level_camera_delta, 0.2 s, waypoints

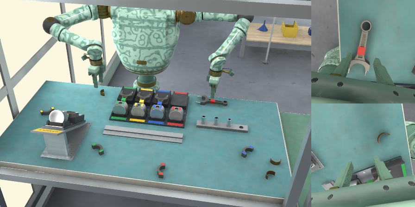R -305 1023 1675, 1 100 1, 34 -1 94, 50. L 330 1081 1669, 0 100 -1, -30 0 -96, 52. Base. Camera 1152, 0 57 82, 100 -1 0

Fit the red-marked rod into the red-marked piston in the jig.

R500500500 L508501502501496501500 B500500500
